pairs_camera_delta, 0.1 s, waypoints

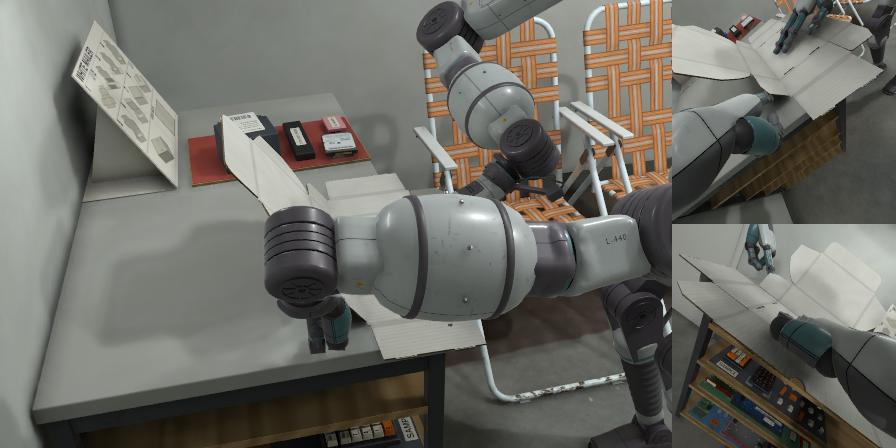R 193 75 1277, -20 89 42, -92 -2 -38, 54, tips 74 112 84, 38 180 117, 6 193 122. L -8 199 969, 8 94 35, 6 34 -94, 0, tips 36 -102 108, 37 -177 120, 8 -50 80. Base. Camera 1470, -6 -86 -50

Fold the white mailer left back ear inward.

R: position x=+2 y=+6 z=+5 rotation rx=+1.1 ry=+1.5 rz=-3.2 grip=-17 thumb thumb_x=-1 thumb_y=+0 thumb_z=+0 index index_x=-1 index_y=-9 index_z=+11 middle middle_x=+3 middle_y=-15 middle_z=+16 | L: position x=+58 y=-48 z=-5 rotation rx=-4.2 ry=-4.4 rz=-3.3 grip=+1 thumb thumb_x=+0 thumb_y=+0 thumb_z=+0 index index_x=+2 index_y=-1 index_z=-1 middle middle_x=+0 middle_y=-1 middle_z=+0 | base forward=+0 left=+0 turn_left=+0.0
